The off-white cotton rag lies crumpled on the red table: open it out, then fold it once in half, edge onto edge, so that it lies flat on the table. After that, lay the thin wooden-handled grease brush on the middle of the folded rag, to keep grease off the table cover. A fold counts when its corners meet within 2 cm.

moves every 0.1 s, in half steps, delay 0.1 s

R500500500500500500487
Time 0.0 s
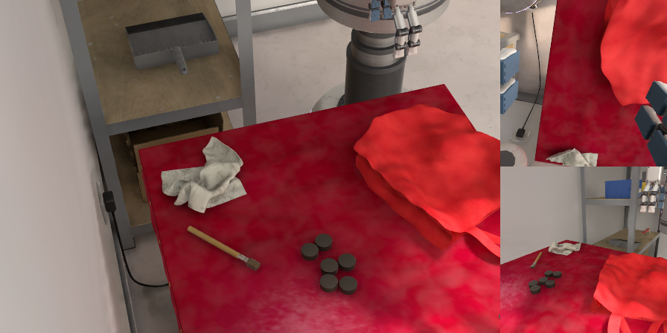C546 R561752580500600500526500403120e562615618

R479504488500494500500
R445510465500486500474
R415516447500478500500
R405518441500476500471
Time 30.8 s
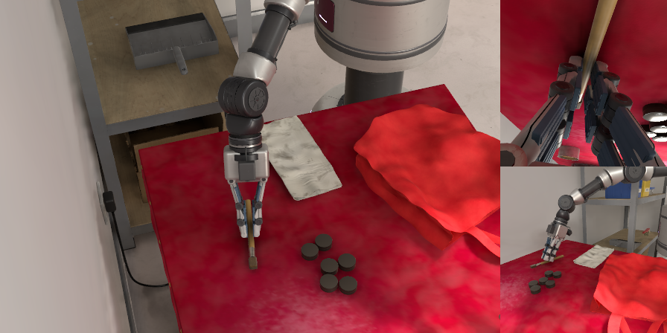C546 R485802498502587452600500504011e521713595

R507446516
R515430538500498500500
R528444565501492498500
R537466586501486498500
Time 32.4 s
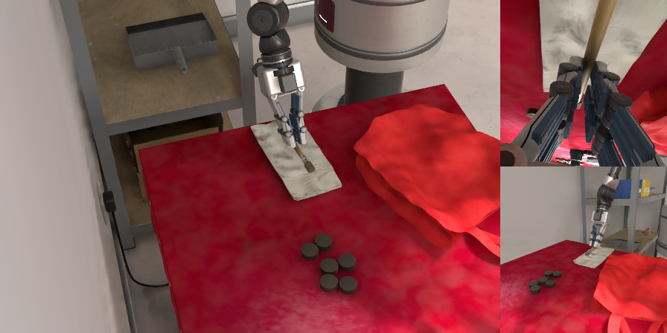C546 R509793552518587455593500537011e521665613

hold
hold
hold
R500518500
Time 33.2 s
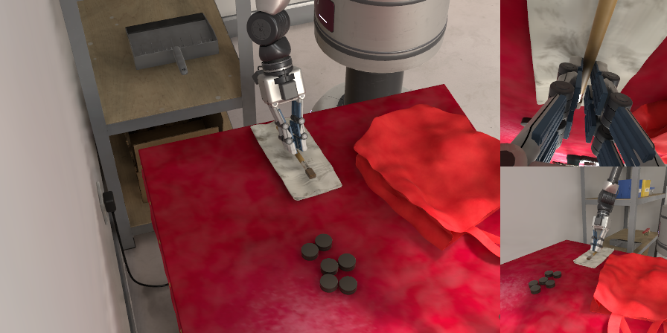C546 R509800551519587455592500538011e519670611

hold
R500500500
hold
hold
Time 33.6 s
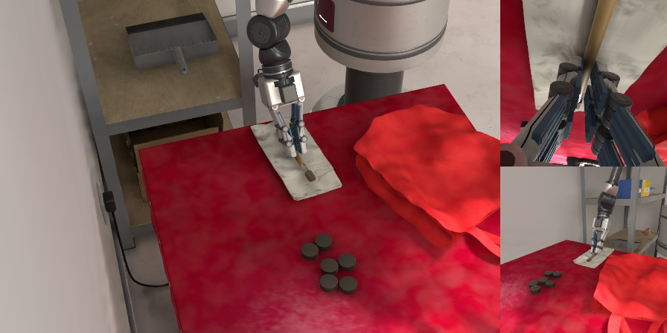C546 R509801552519587455592500538011e518671610

R500500500500500500510
R500500500500500500508
hold
hold
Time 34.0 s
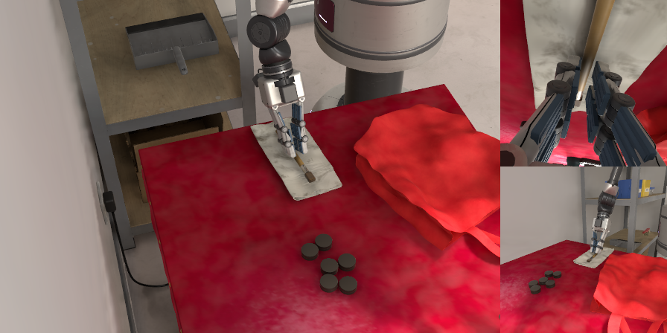C546 R509801552519587455592500538019e518671610

R500500500500500500515
hold
hold
hold
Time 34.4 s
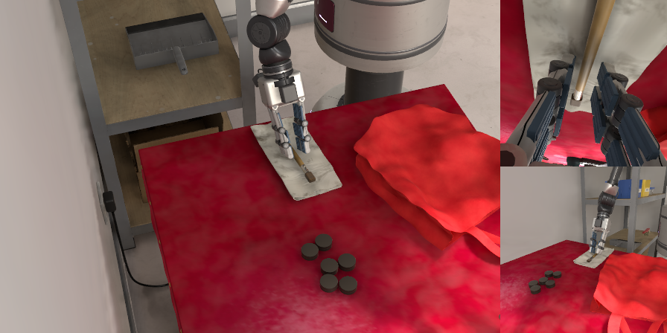C546 R509801552519587455592500538033e518671610

hold
hold
R500490500
R499476502
R498454506500500500503
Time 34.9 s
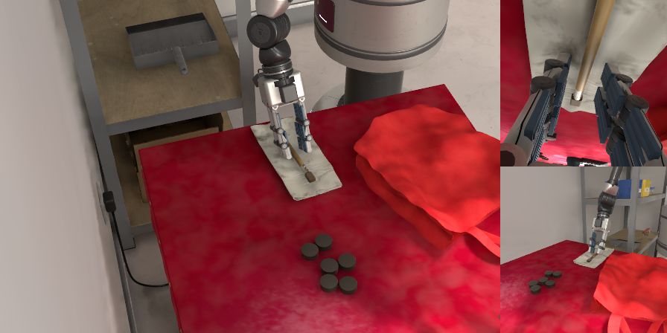C546 R509800552519587455592500538034e519669611

R496436511
R495418513500500500514
R493404517
R493396519500500500520
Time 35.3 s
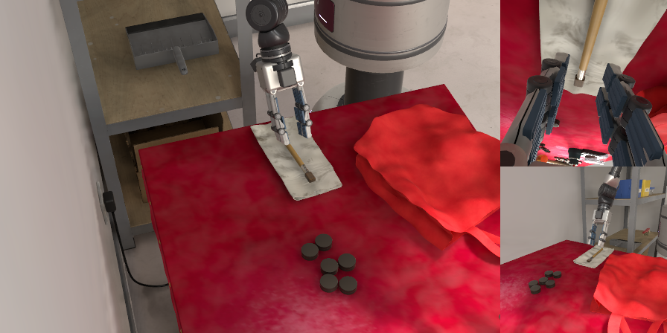C546 R508784554518587455592500538047e522658618

R490390520
R493410517
R496450509
hold
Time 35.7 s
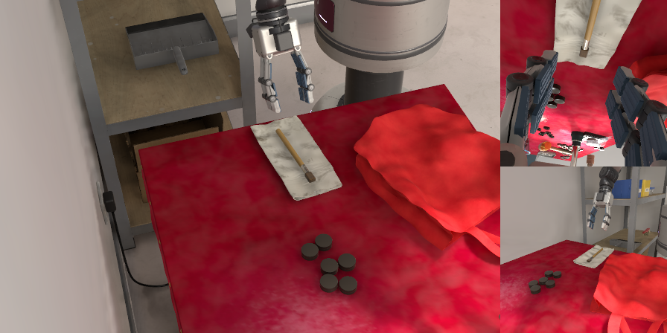C546 R507767557518587455592501538061e527647628

hold
hold
hold
hold
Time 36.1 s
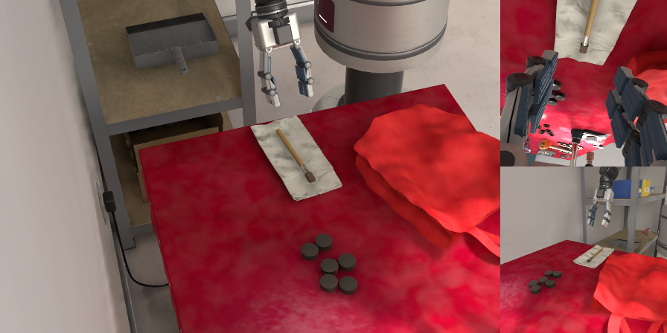C546 R507767557518587455592500538061e527648627

hold
hold
hold
hold
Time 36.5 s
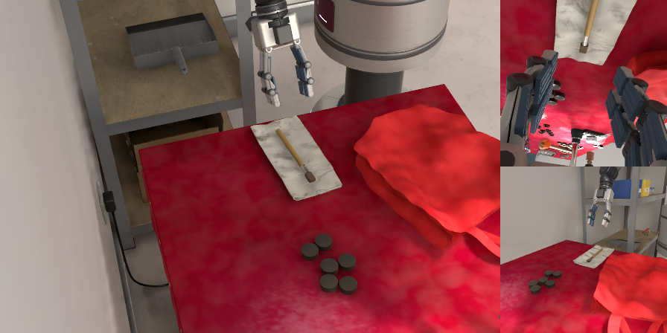C546 R507767557518587455592500538060e527648627

hold
hold
hold
hold
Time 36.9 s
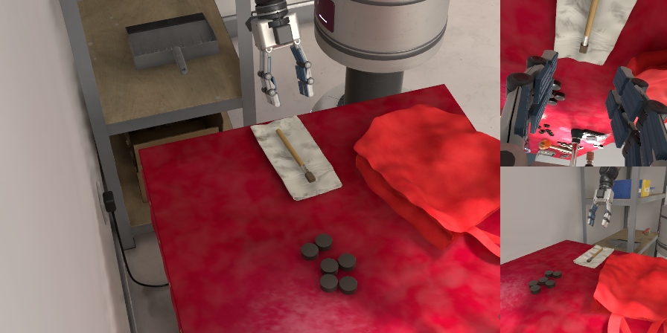C546 R507767557518587455592500538060e527648627

done
